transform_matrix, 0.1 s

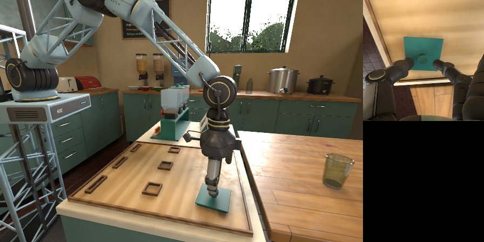R 787 -354 71, 1 -1 -100, 41 91 -1, 41, tips 0 -33 176, 30 122 159, 0 31 178, -30 125 157. Base. Camera 651 -780 394, 7 96 -28, 100 -7 1
matrix: -0.911 0.413 0.008 0.787 0.413 0.911 -0.009 -0.354 -0.011 -0.005 -1.000 0.071; gripper: 0.041; thumb: 0.000 -0.033 0.176; index: 0.030 0.122 0.159; middle: 0.000 0.031 0.178; ring: -0.030 0.125 0.157
base: 0.000 0.000 0.000

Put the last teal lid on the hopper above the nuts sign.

matrix: -0.911 0.413 0.007 0.787 0.413 0.911 -0.009 -0.355 -0.010 -0.005 -1.000 0.052; index: 0.030 0.126 0.156; ring: -0.030 0.126 0.156
